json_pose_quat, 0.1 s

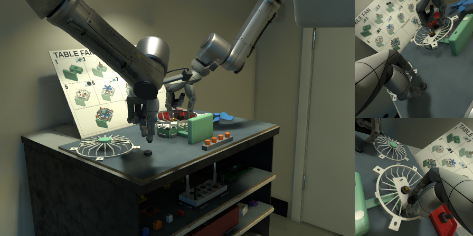R 631 -61 62, 0 0 -100, 68 73 0, 14, tips 15 29 134, 16 72 135, 7 47 76, -11 44 69. L 519 146 68, 0 0 -100, -95 30 0, 19, tips 14 -26 134, 16 -75 135, 7 -46 80, -11 -44 71. Camera -245 675 346, 75 -62 -25, -64 -77 -2
{"right": {"position": [0.631, -0.061, 0.062], "rotation": [0.001, -0.364, -0.931, 0.002], "gripper": 0.014, "thumb": [0.015, 0.029, 0.134], "index": [0.016, 0.072, 0.135], "middle": [0.007, 0.047, 0.076], "ring": [-0.011, 0.044, 0.069]}, "left": {"position": [0.519, 0.146, 0.068], "rotation": [0.001, 0.593, -0.805, 0.001], "gripper": 0.019, "thumb": [0.014, -0.026, 0.134], "index": [0.016, -0.075, 0.135], "middle": [0.007, -0.046, 0.080], "ring": [-0.011, -0.044, 0.071]}}

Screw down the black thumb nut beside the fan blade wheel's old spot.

{"right": {"position": [0.632, -0.061, 0.062], "rotation": [0.002, -0.364, -0.931, -0.001], "thumb": [0.015, 0.029, 0.135], "index": [0.016, 0.071, 0.135], "middle": [0.007, 0.047, 0.078], "ring": [-0.011, 0.044, 0.071]}, "left": {"thumb": [0.014, -0.025, 0.134], "middle": [0.007, -0.047, 0.080]}}
